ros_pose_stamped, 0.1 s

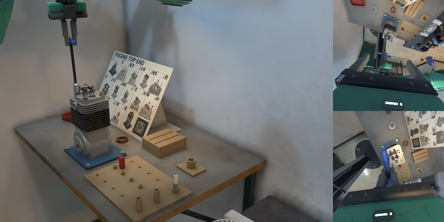R 372 -63 393, 0 0 -100, 89 -45 0, 13. L 603 -60 559, -55 -7 -83, -1 -100 9, 110. Base. Camera -347 -987 610, 74 56 -38, 60 -80 -1
right_pose: {position: {x: 0.3723, y: -0.0630, z: 0.3934}, orientation: {x: 0.853, y: 0.522, z: 0.001, w: 0.001}}
right_gripper: {position: 0.0128}
left_pose: {position: {x: 0.6033, y: -0.0604, z: 0.5585}, orientation: {x: 0.957, y: -0.018, z: -0.287, w: 0.041}}
left_gripper: {position: 0.1100}
base: {forward: 0.0000, left: 0.0000, turn_left: 0.000}

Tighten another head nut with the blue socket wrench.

right_pose: {position: {x: 0.3732, y: -0.0631, z: 0.3926}, orientation: {x: 0.952, y: 0.306, z: 0.000, w: -0.004}}
right_gripper: {position: 0.0003}
left_pose: {position: {x: 0.6035, y: -0.0603, z: 0.5585}, orientation: {x: 0.957, y: -0.018, z: -0.287, w: 0.041}}
base: {forward: 0.0000, left: 0.0001, turn_left: 0.000}
